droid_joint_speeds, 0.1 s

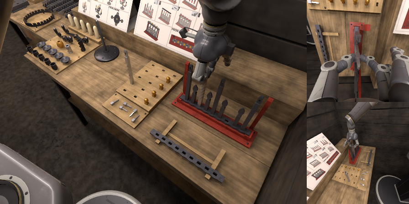R joints 4 40 -23 87 2 62 -38, 653 -215 205, 6 -1 -100, 98 -20 6, 7, tips 0 -17 175, 30 100 175, 0 14 177, -30 100 175. Torso joints 835. Base. Camera 170 -303 668, 52 33 -79, 47 -88 -6

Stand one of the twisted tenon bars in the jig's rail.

[0.01, -0.01, 0.02, 0.07, 0.06, -0.13, 0.01, 1.00, 0.000, 0.000, 0.000, 0.000, 0.000, 0.000, 0.000, 0.000, 0.000, 0.000, 0.000, 0.000, 0.000, 0.000, 0.000, 0.00]
